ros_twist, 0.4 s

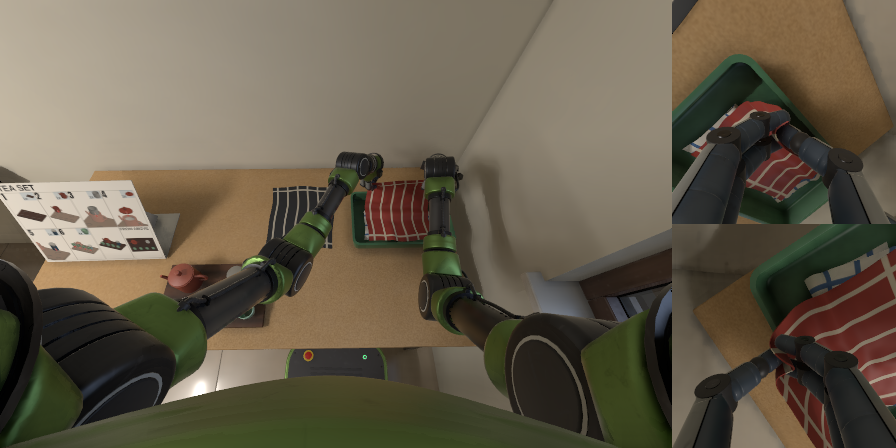R 690 -317 891, 19 -10 -98, -92 33 -21, 0, tips 0 -8 144, 12 1 146, -12 0 145. L 691 -119 891, 19 -17 -97, 71 -66 25, 0, tips 0 0 143, 12 -3 146, -12 -2 147. Base. Camera 101 0 1655, 48 1 -88, 2 -100 0

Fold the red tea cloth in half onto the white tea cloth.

right_twist: {linear: {x: -0.056, y: -0.003, z: 0.002}, angular: {x: 0.01, y: -0.08, z: -0.04}}
right_gripper: {position: 0.000}
right_thumb: {thumb_x: 0.000, thumb_y: 0.000, thumb_z: 0.000}
right_index: {index_x: 0.000, index_y: 0.000, index_z: 0.000}
right_middle: {middle_x: 0.000, middle_y: 0.000, middle_z: 0.000}
left_twist: {linear: {x: -0.061, y: -0.004, z: 0.002}, angular: {x: 0.01, y: -0.06, z: -0.02}}
left_gripper: {position: 0.000}
left_thumb: {thumb_x: 0.000, thumb_y: 0.000, thumb_z: 0.000}
left_index: {index_x: 0.000, index_y: 0.000, index_z: 0.000}
left_middle: {middle_x: 0.000, middle_y: 0.000, middle_z: 0.000}
cmd_vel: {linear: {x: 0.000, y: 0.000}, angular: {z: 0.000}}
